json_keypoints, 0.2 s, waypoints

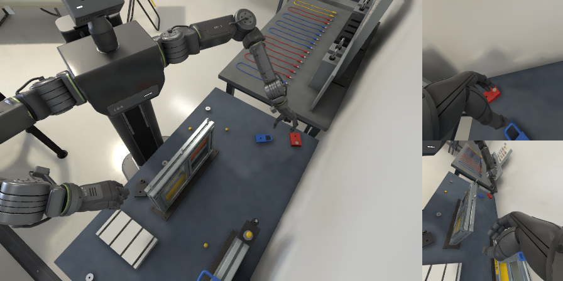R 449 -197 393, 0 0 -100, 17 99 0, 21, tips 13 23 104, 20 56 105, 5 56 105, -8 34 56, -18 33 50. L 460 514 131, 15 -22 -96, -72 -70 5, 64, tips 13 -1 104, 20 -78 105, 5 -78 105, -9 -34 55, -18 -33 50. Base. Camera 717 -99 965, -40 31 -86, 58 81 2
{"right": {"points": [448.6, -197.3, 513.3, 445.3, -217.0, 393.2, 452.2, -177.0, 393.4], "thumb": [12.9, 22.5, 104.1], "index": [19.7, 55.6, 104.7], "middle": [4.8, 55.8, 104.8], "ring": [-8.1, 34.0, 55.8], "little": [-17.8, 32.9, 50.2]}, "left": {"points": [441.9, 540.0, 246.8, 429.8, 484.7, 133.0, 490.1, 543.2, 129.2], "thumb": [12.6, -1.3, 104.5], "index": [19.7, -77.9, 105.2], "middle": [4.9, -78.2, 105.3], "ring": [-8.5, -33.8, 55.4], "little": [-18.0, -33.1, 50.1]}, "base": [0.0, 0.0, 0.000]}

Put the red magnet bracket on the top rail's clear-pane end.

{"right": {"points": [448.7, -197.4, 513.2, 445.4, -217.0, 393.2, 452.3, -176.9, 393.3], "thumb": [13.0, 22.4, 104.1], "middle": [4.4, 55.1, 104.9], "ring": [-8.2, 34.0, 55.9], "little": [-17.6, 32.9, 50.3]}, "left": {"points": [460.1, 596.7, 208.7, 457.2, 541.0, 94.5, 512.9, 603.6, 93.3], "thumb": [12.6, -0.8, 104.5], "index": [19.7, -78.4, 105.2], "middle": [4.9, -78.1, 105.3], "little": [-17.8, -33.2, 50.1]}, "base": [0.0, -0.1, 0.000]}
